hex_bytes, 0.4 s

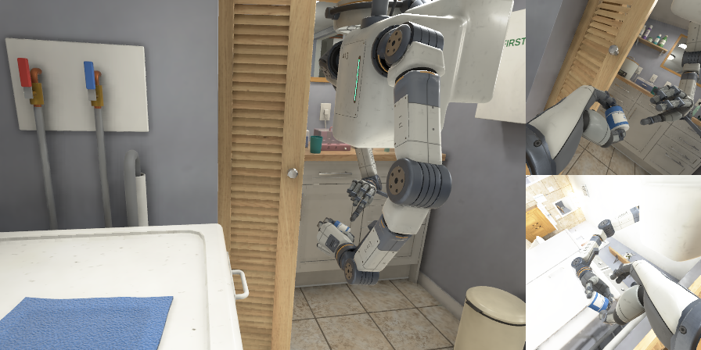R 295 350 908, -57 55 -62, -7 -78 -63, 66, tips 15 7 125, 24 87 125, 6 87 125, -10 40 67, -21 39 60. L 238 391 856, 43 25 87, 82 31 -49, 39, tips 16 -18 125, 24 -72 125, 7 -73 125, -10 -43 56, -22 -42 51. Camera 1256, 1 26 96, 100 -4 0

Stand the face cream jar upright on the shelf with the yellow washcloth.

81080681681781A8175007FF81B8018007F280080080080080080080080080080080381881C800800800BEB800800800800800800800800800800800800800800800
